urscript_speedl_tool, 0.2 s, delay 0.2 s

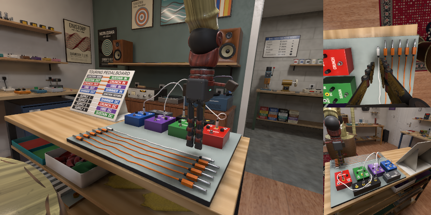R 110 187 453, 0 100 1, -54 1 -84, 17. Camera 253, 1 20 98, 100 -4 0

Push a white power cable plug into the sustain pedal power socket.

speedl(in_tool([0.000, 0.002, 0.002, 0.00, 0.00, 0.00]), a=5)
rq_move(223)
